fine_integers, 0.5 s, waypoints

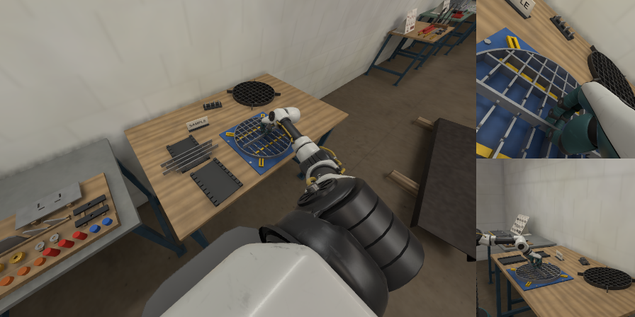R 491 -595 62, 7 -3 -100, 100 -4 7, 0, tips 15 40 124, 24 54 125, 6 54 125, -10 43 56, -22 41 51. Base. Head -38 52. Camera 50 -53 699, 48 -38 -79, -62 -79 0
49092,-59474,6213,22191,21310,435,0,1459,3965,12387,2388,5350,12540,556,5426,12494,-997,4320,5567,-2171,4133,5116,0,0,0,-6640,9079

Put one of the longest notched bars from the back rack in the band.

49202,-59437,5091,22142,21473,439,0,1611,5263,11900,2209,4613,12252,529,4776,12152,-1010,4350,5542,-2098,4046,5200,6,-1,-6,-6638,9079
